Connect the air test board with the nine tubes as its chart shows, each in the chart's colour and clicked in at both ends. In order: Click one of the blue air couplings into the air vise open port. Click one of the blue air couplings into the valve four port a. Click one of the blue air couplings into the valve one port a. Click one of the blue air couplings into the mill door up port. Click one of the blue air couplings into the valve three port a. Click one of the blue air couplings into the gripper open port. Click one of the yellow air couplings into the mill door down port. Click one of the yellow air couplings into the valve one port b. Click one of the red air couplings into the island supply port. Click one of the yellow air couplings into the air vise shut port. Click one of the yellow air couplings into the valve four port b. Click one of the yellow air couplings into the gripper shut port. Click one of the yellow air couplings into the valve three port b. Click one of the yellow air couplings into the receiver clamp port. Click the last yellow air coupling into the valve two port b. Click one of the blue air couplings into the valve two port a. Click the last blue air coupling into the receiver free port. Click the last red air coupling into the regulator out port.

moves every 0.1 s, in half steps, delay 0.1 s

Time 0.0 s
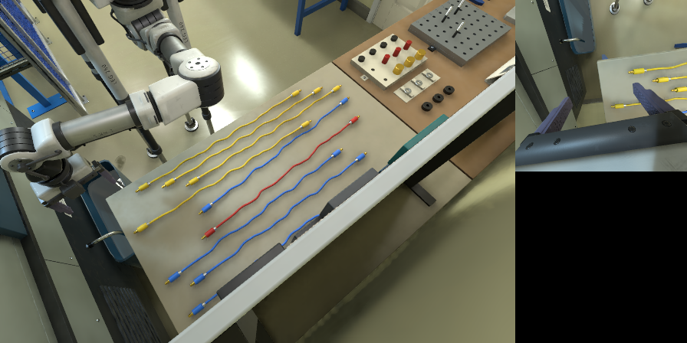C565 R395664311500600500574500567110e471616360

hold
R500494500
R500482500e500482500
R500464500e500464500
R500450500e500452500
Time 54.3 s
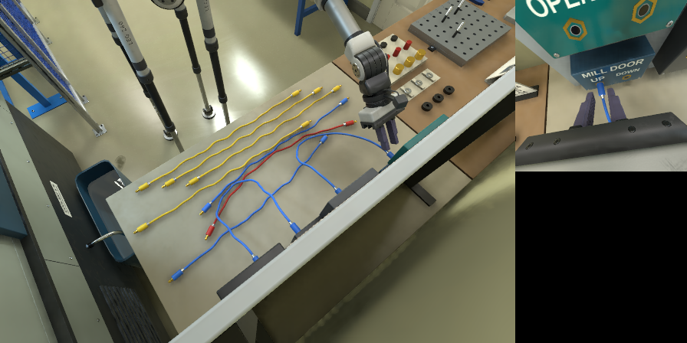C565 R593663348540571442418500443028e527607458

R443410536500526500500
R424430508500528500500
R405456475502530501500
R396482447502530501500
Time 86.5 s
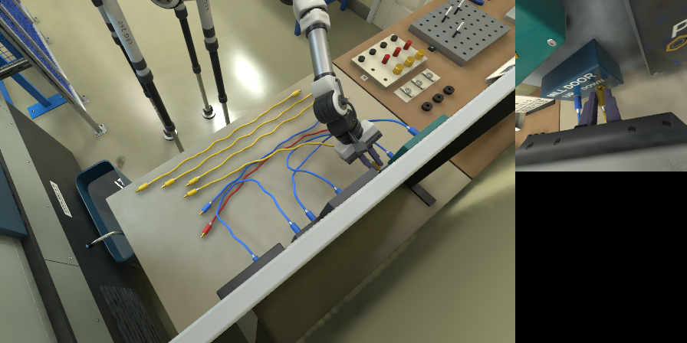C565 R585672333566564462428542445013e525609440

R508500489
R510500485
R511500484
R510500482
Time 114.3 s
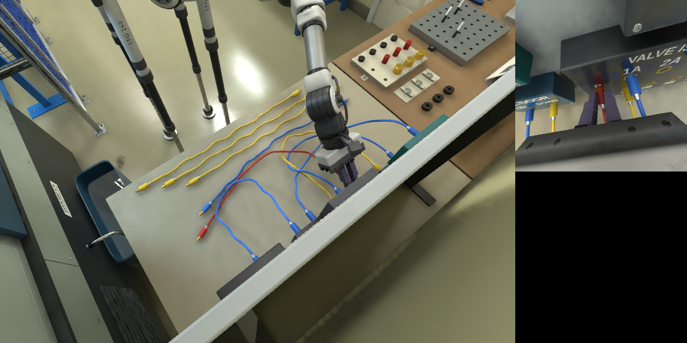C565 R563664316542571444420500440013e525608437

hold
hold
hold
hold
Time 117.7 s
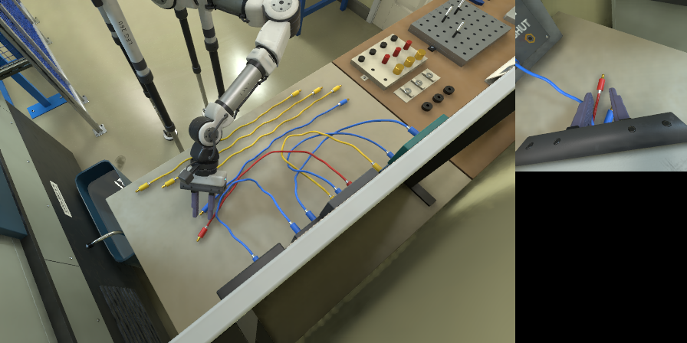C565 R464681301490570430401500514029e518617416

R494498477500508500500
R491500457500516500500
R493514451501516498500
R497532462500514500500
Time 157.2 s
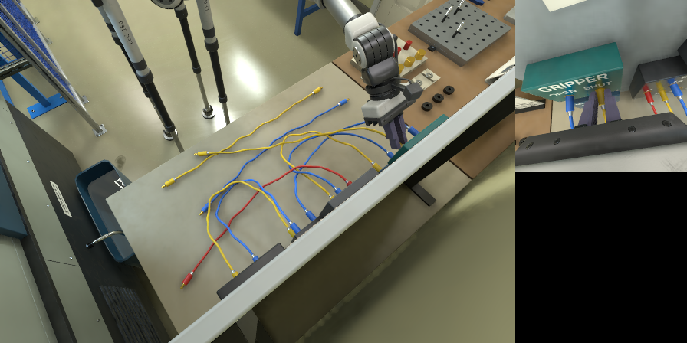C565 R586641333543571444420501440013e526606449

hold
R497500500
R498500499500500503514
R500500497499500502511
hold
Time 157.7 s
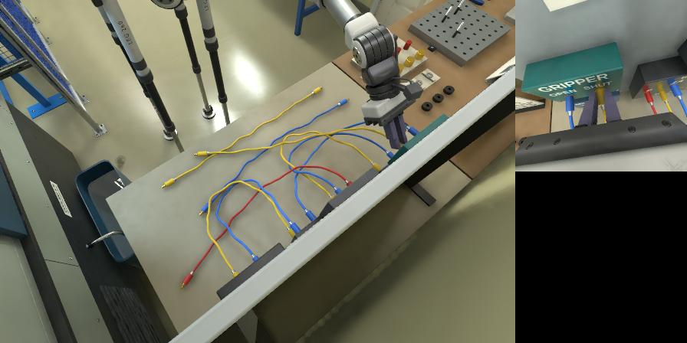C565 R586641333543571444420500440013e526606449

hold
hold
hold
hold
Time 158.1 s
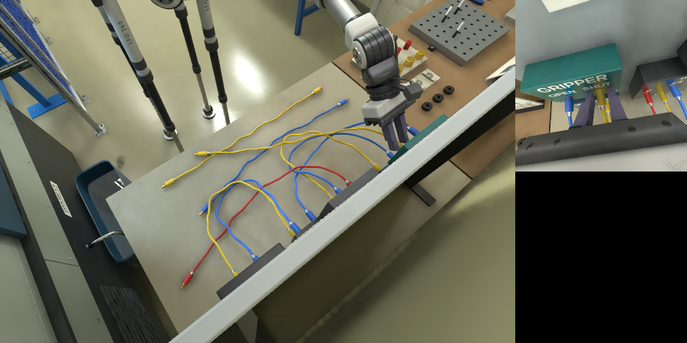C565 R586641332543571443420500440024e526606449

hold
R489484512502502501500
R476470524502506501505
R451462532500514500500
R428470533500524500500
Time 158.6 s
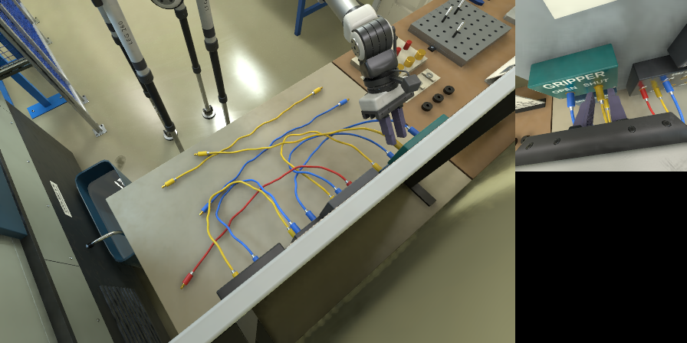C565 R582637335541571443418500442024e526605452

R410486528500532500500
R401502519500538500500
R395510514500540500500
R394510516500542500500
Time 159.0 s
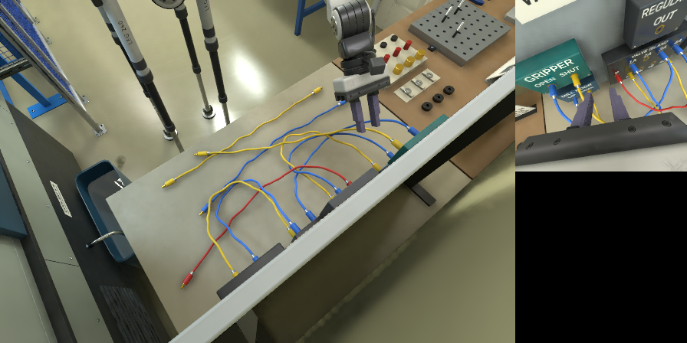C565 R564634340527571435407500462029e526604464

R392512515500542503500
R392512515500540503500
R392510515502540501500
R391508517500540500500
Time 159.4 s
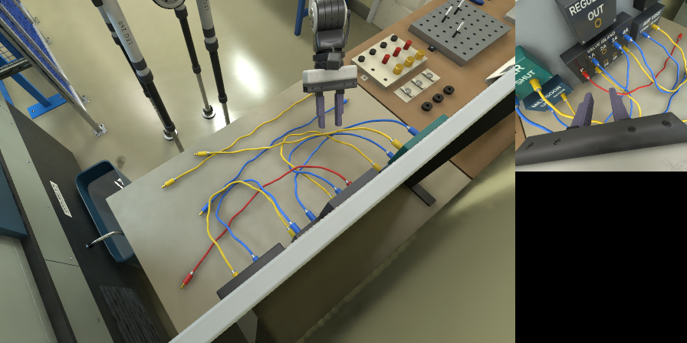C565 R542636344508571430401500489029e525609473

R392510515500542500500
R392512515499542502500
R394510516500542503500
R394508519502540501500
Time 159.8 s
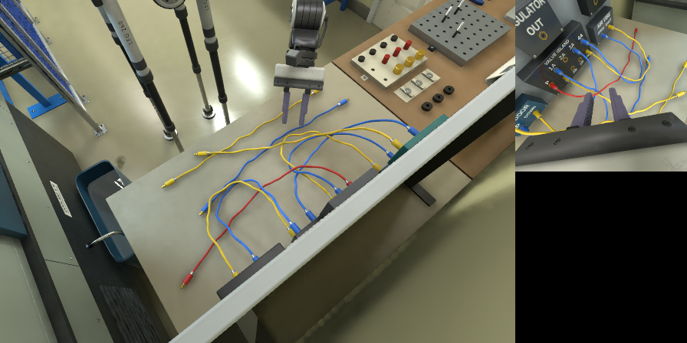C565 R520638347488571430402500518029e525615476

R393506518502540501500
R394508516500540500500
R396508516500540500500
R398510517499540502500
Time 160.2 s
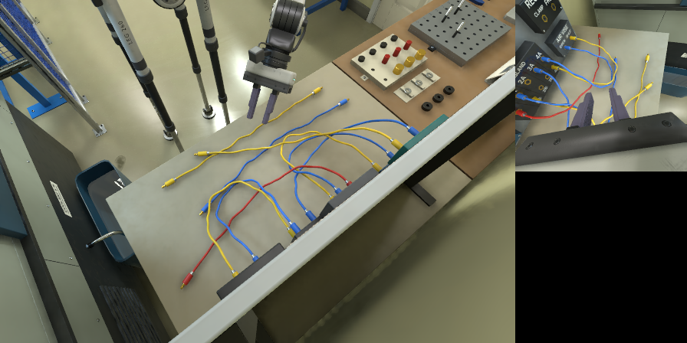C565 R498640351469571437410501544029e525619476

R401514519500542503500
R410522520502542501500
R425534516500540500500
R439548514500540500500
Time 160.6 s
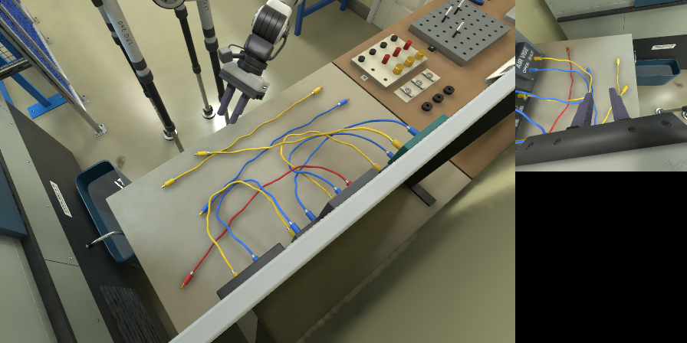C565 R479643355452571448427500568029e526624471

R459564513502540501500
R473576511502540501500
R486590510500538500500
R491596506500538500500
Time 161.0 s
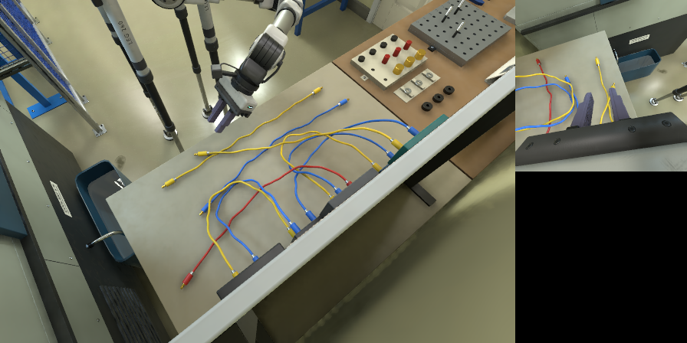C565 R471657357439571464449500586029e525634465

R491598503500534500500
R486594500500526500500
R482576497501514498500
R482550497
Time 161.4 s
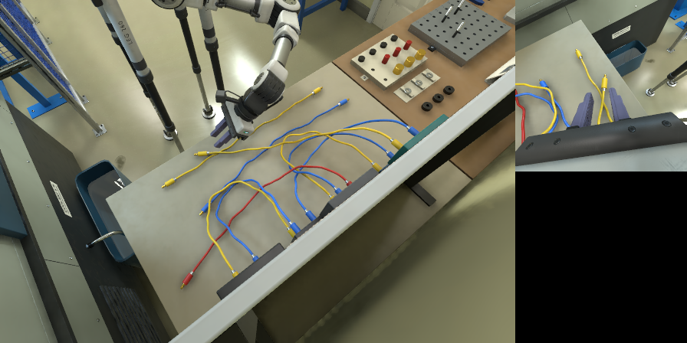C565 R469677358433570478468500595029e523645460

R490524498
R496508499500500500500
hold
hold
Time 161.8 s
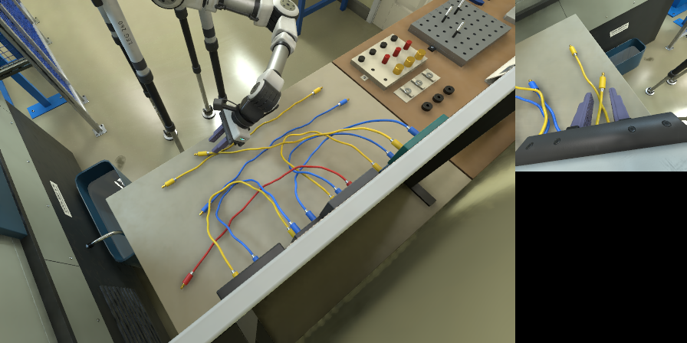C565 R467681357433571479470499595029e522648459

R483506496500498500497
R466512493500498500507
R452516491500498500500
R452518491500498500500
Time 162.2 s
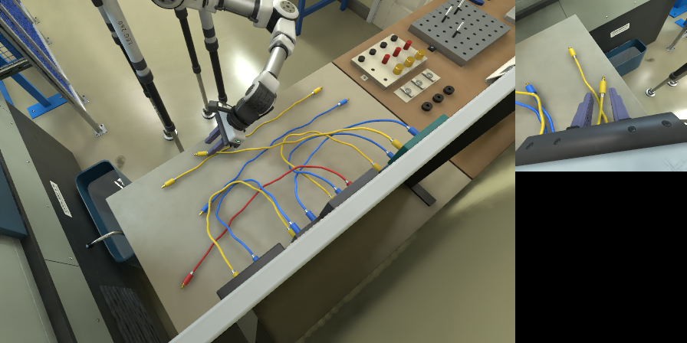C565 R462683356433571478469499595026e522648457

R462522495
R477524498
R491520503
R498512506
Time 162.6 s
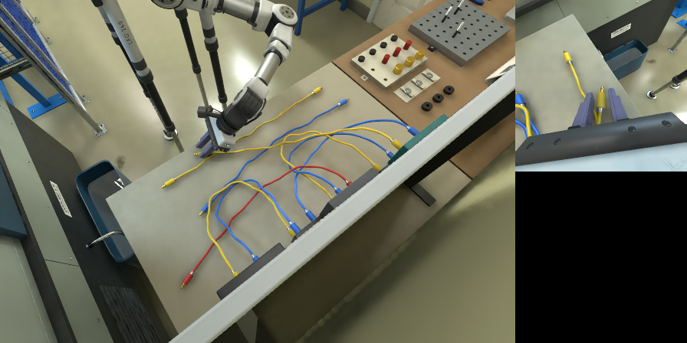C565 R456687356433571478468499595026e521651455

R503508507
R503508507
R502506504
hold
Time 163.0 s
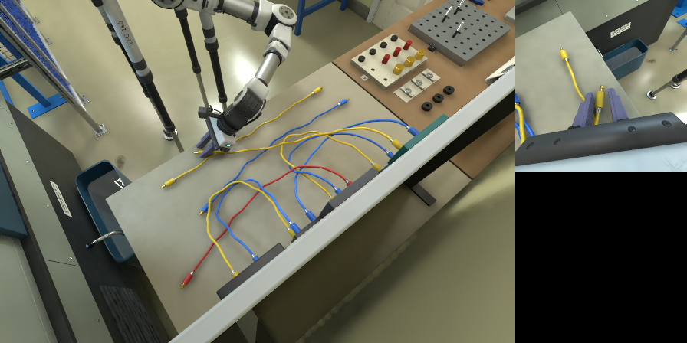C565 R456689357433571478468499595026e521652457

hold
R500500500500498500474
hold
R500500500500500500500
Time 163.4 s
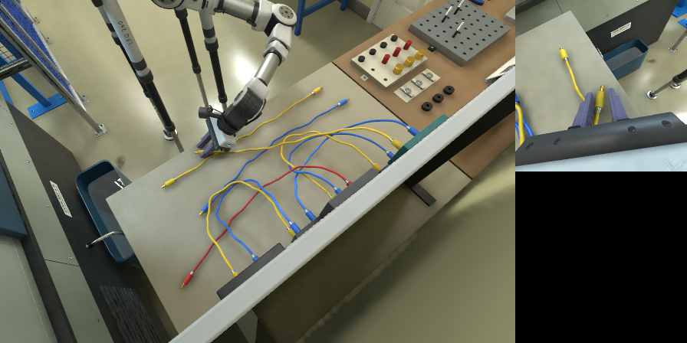C565 R456689357433571477467499594026e521652457

hold
hold
hold
hold
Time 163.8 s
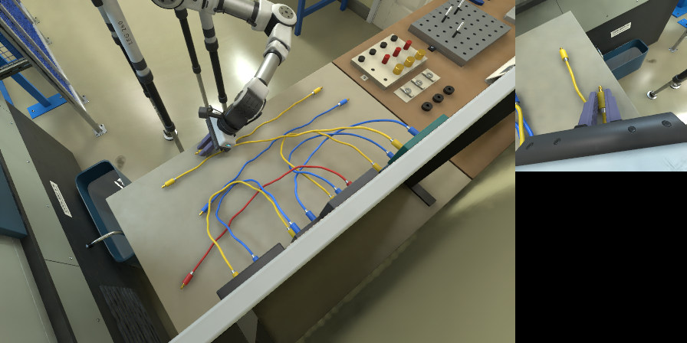C565 R456689357433571477468499595014e521652457

hold
hold
hold
R500500500500500500514
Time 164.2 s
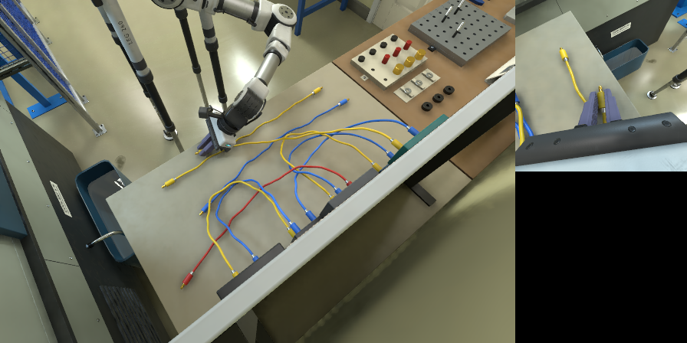C565 R456689357433571477468499595013e521652457

R500500500500500500507
hold
hold
hold
hold
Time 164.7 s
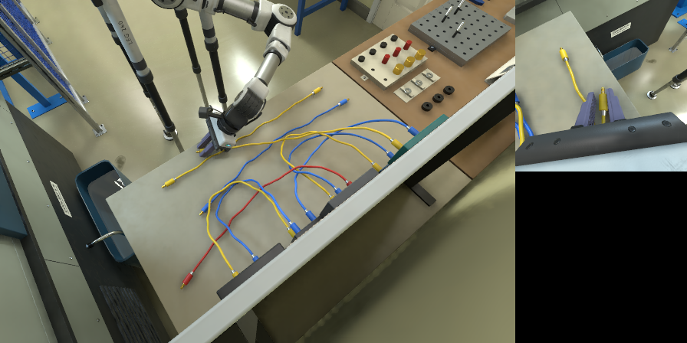C565 R456689357433571477468499595020e521652457

R504500501
R510500502
R512500504
hold
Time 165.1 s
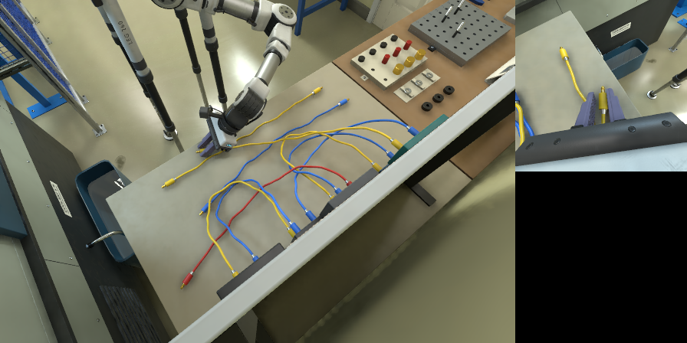C565 R457689357433571477468499595020e521652457

hold
hold
R503500502
R506500502500500500479
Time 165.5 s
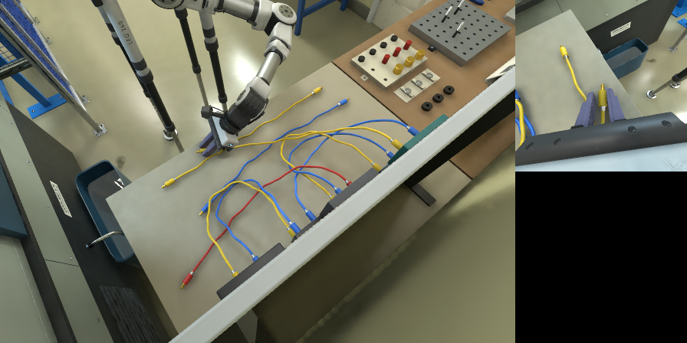C565 R458689357433571477468499595020e521652458

hold
R502500501
hold
hold
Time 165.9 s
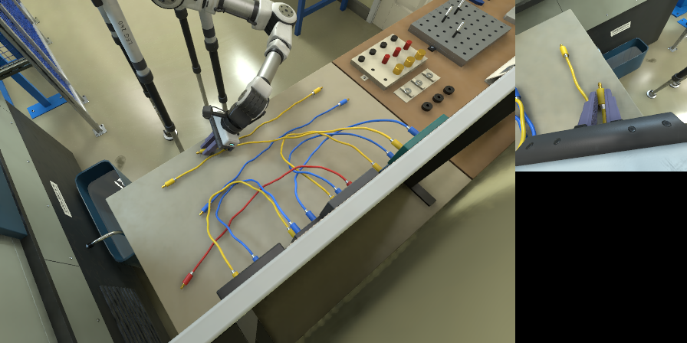C565 R459689358433571477467499595014e521652458

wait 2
R508484496502492501500
R515466489504484501500
R525446481508474503500
R532434476508468506500
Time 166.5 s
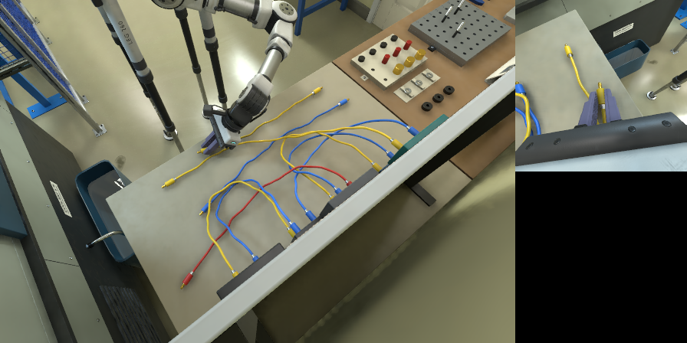C565 R460686357434571475463498593013e521650459

R537426475510464507500
R538422473510462507500
R535420474510462507500
R535422474507462507500
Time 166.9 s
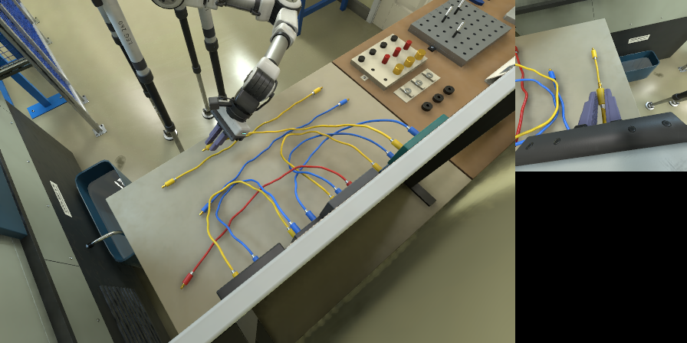C565 R467672352439570464441490580013e524641460

R539428471507462507500
R546434469508462510500
R550444467508462510500
R554454464506462509500
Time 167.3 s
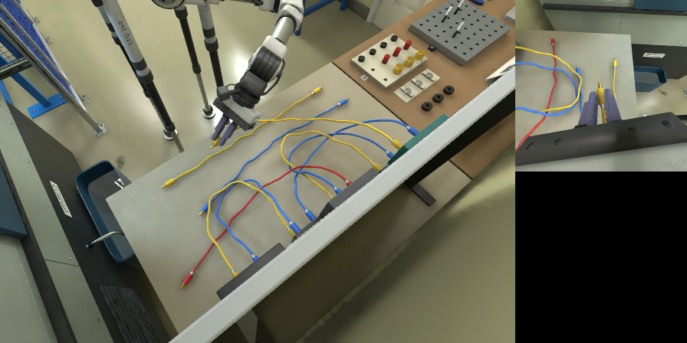C565 R475657346446570453423482561013e526632461

R559466458505462511500
R566474454505462511500
R571482450505462511500
R574486449503462509500
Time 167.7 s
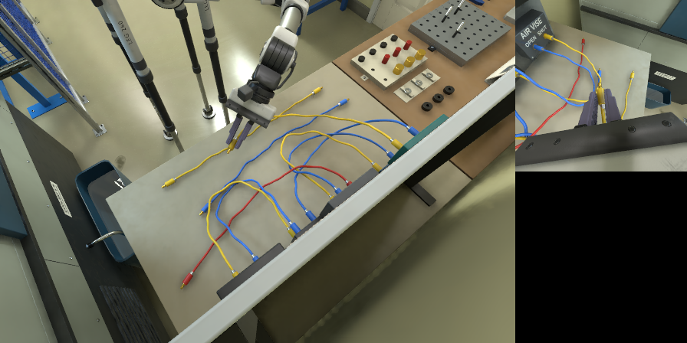C565 R487649338455568443411473538013e527625459

R576492451502462511500
R578494452500462510500
R576494451500460510500
R574494449500460510500
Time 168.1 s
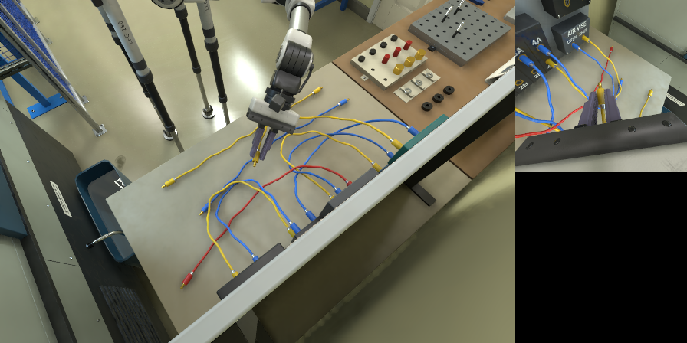C565 R503647327466566433407465513013e527622456

R573492451499462512500
R575492452499462512500
R576492453498462510500
R575494455498462510500
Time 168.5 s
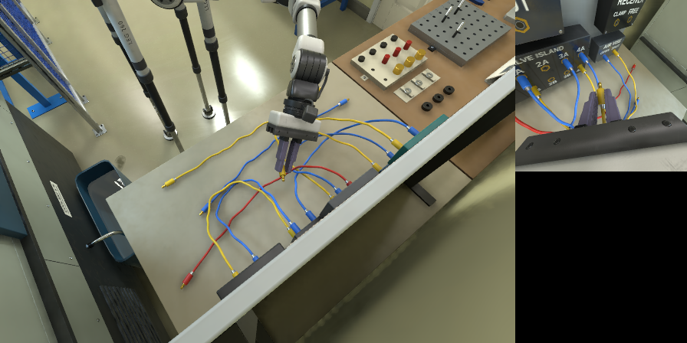C565 R518645317480564426410457487013e527618450

R571500457495462511500
R565512460495462511500e497496473
R546536469496466509500e498508479
R528560481495472507500
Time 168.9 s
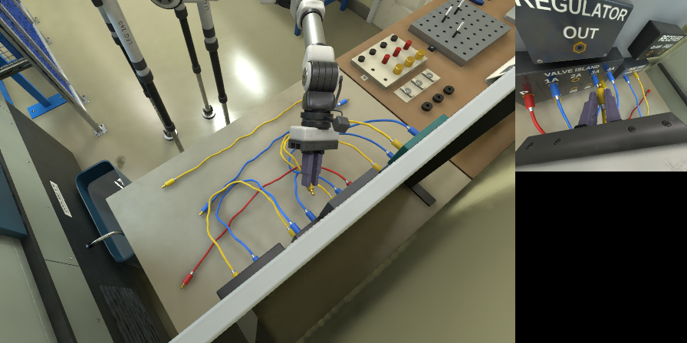C565 R532645308495561421421450466013e527616444

R514576490497476505500
R506580495497480505500
R499568492498484503500
R491556489498488503500
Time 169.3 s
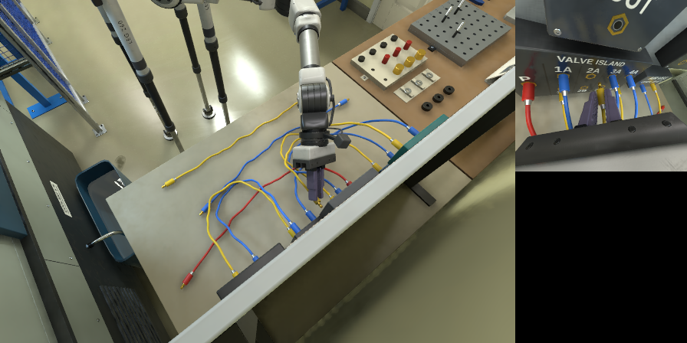C565 R537659305507559420430445454013e526620442

R481540485
R475528483
R473520479
R476518478
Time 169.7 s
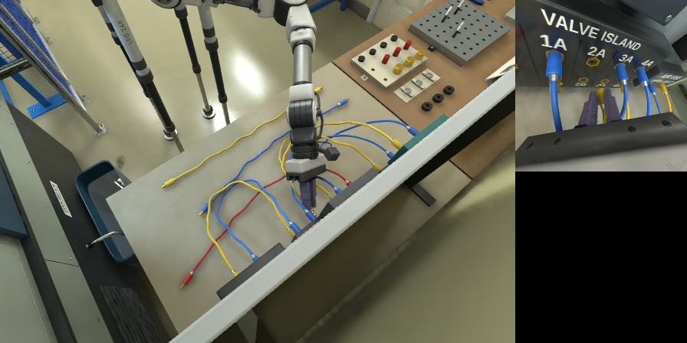C565 R533668302510559420434444451013e525625439

R485512487
hold
hold
R498500499
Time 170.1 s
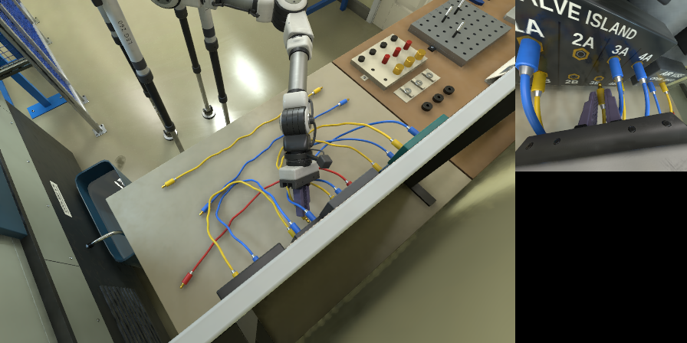C565 R530671300510559420434444451013e525627437

hold
R501502496
R505502493
R506504492
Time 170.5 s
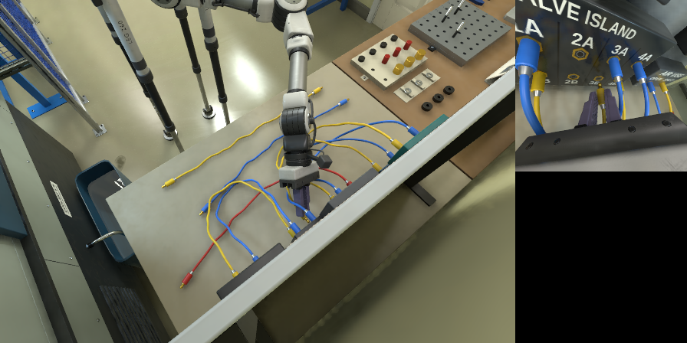C565 R530671299510559420434444451013e525627436

R507504490
R507504490
R507502490
R506500492
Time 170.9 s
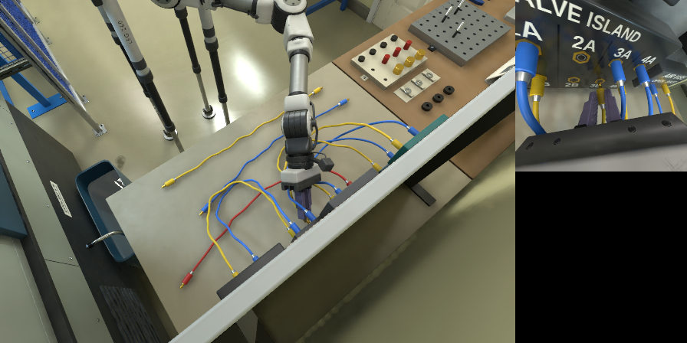C565 R531671298510559420434444451013e524628435

R506500492
R507500490
R510500490
R510500490
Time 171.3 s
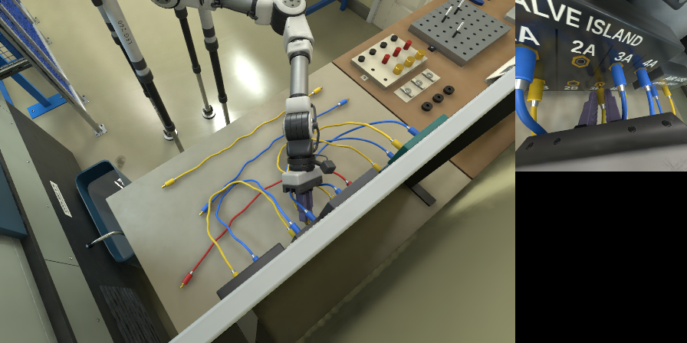C565 R532671296510559420434444451013e524628433

R511500488
R512500489
R514500488
R515500486
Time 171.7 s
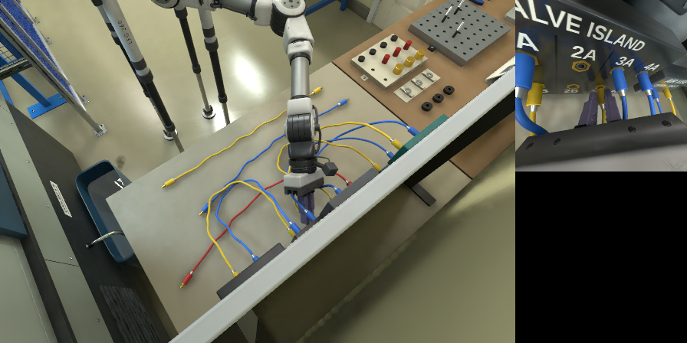C565 R533671295510559420434444450013e523628432

R516500484
R514500488500500497500
R511500491e499492492
R510500492e500490497
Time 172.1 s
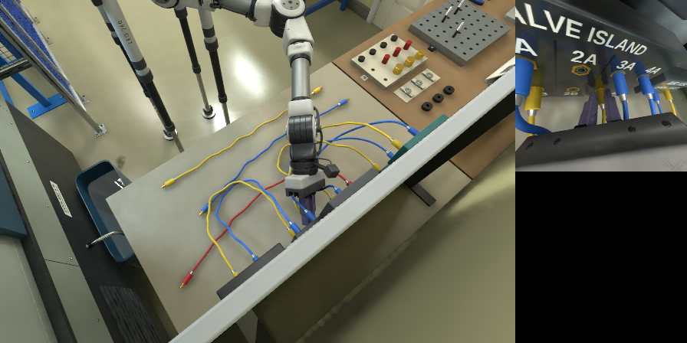C565 R534671294510559420434444450013e523628431

R508500496
R507500497
R504500501
hold
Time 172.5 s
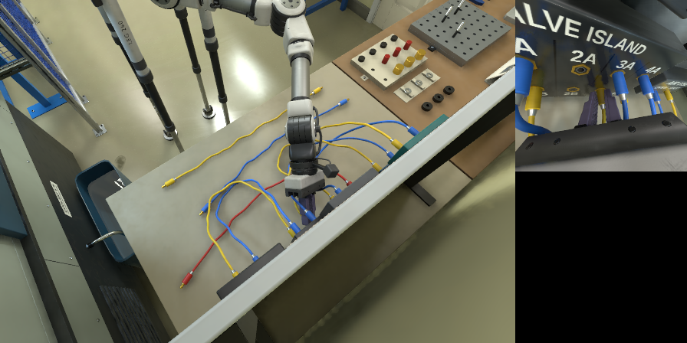C565 R534671294511559420434444450013e523627431

hold
R503500502
R501500506
hold
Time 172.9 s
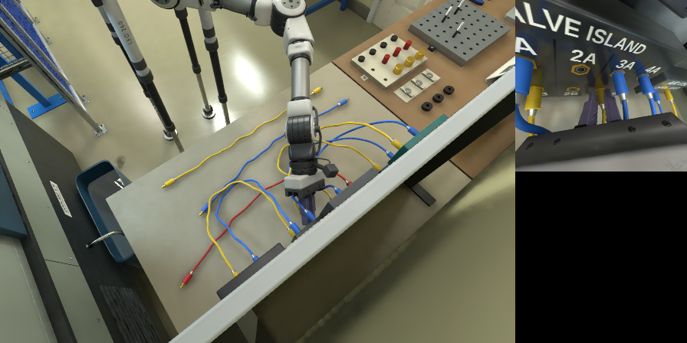C565 R534671294511558419434444450013e523627431

hold
R500498500500500500500
hold
hold
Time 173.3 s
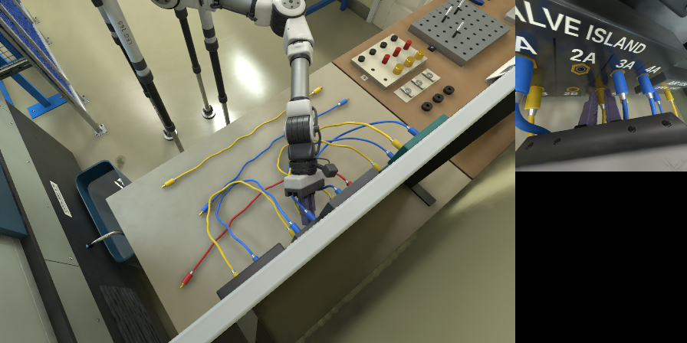C565 R533671294512558419434444450013e523627431

hold
R500500500500500500500
hold
hold
hold
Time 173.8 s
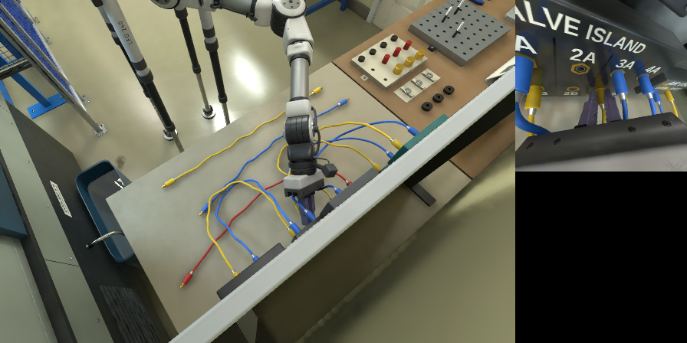C565 R533671294512558419434444450013e523627431

R500500500500502500514
R500500500500502500510
hold
hold
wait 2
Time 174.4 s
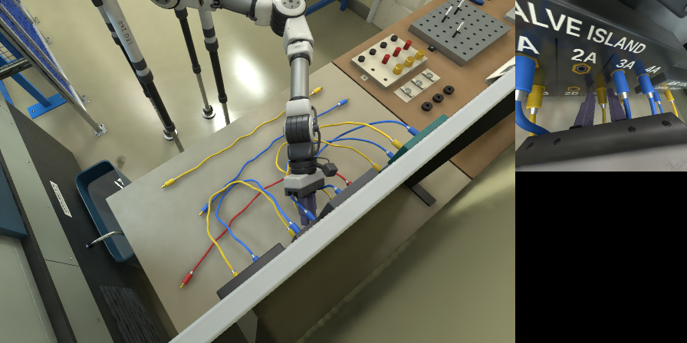C565 R534671294512558419434444450023e523627431

hold
hold
hold
hold
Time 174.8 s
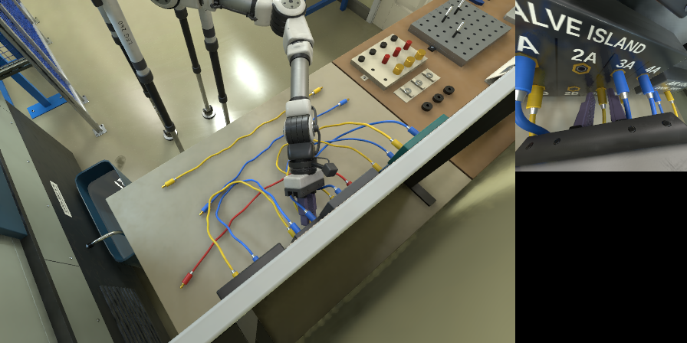C565 R534671294512558419434444450023e523627431

hold
hold
hold
R490496515502504501500
R484490533
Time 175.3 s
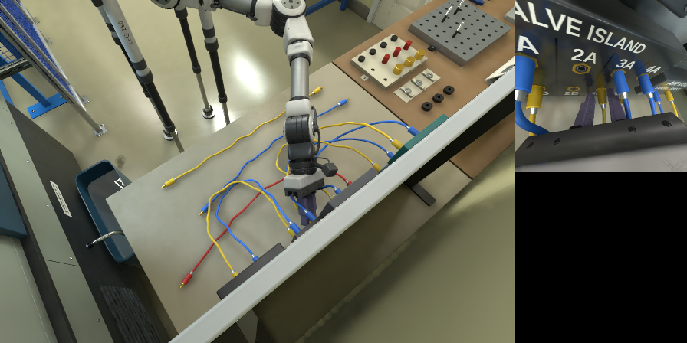C565 R534671294512558419434444450023e523627431

R495482543
R511474540502502501500
R524462532
R523452523501504498500
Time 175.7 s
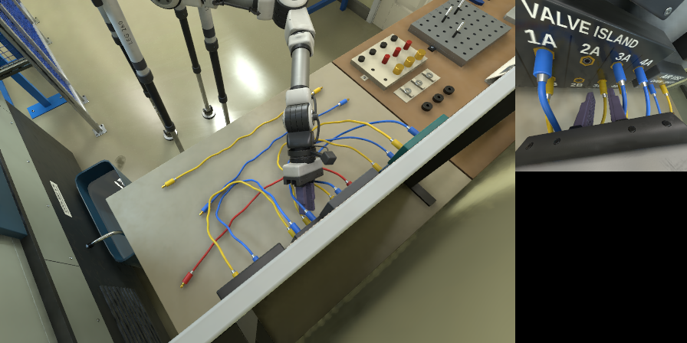C565 R533668302511558420434444450023e525625439

R516434516502510497500
R505418511503514495506
R486416512506520492500
R465432519507526490500
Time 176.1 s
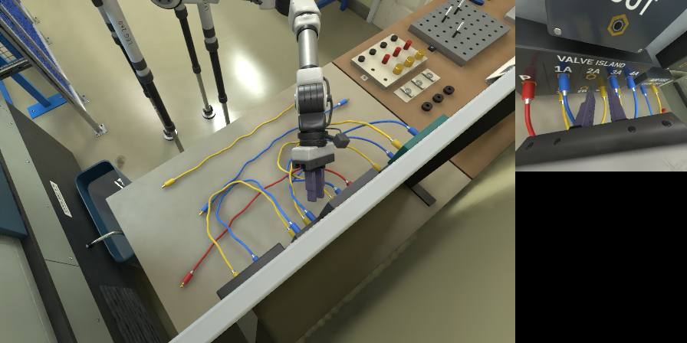C565 R536655305507559420430446454023e526618442

R432466528508532489500
R406500534506534487500
R392520539506536485500
R391524541504538483500
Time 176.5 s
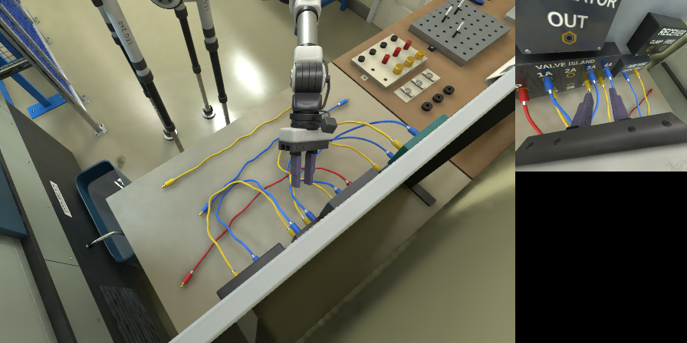C565 R524647311496563422417455467029e527613446

R388526542504538483500
R384528541503538485500
R387530540503538485500
R391530541501538484500
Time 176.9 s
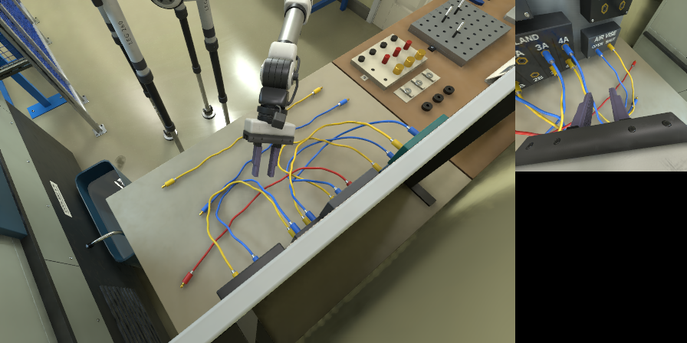C565 R501652319484566427407466490029e527613451

R392526539500538483500
R390524538499538484500
R388524539499538484500
R388526542497538483500e499492484
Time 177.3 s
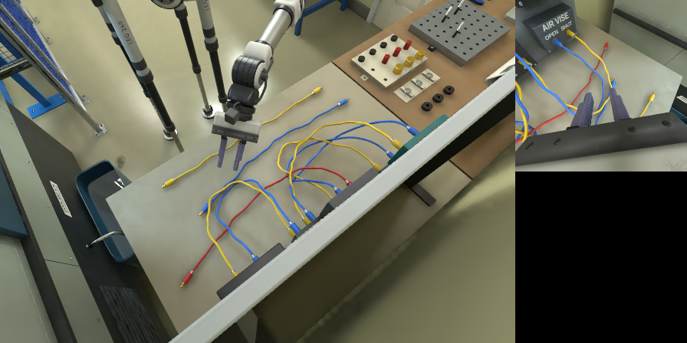C565 R479657327473569432404477515029e527613451

R391526544496538485500
R396528544495538487500
R399530540493538485500
R407538535493538485500
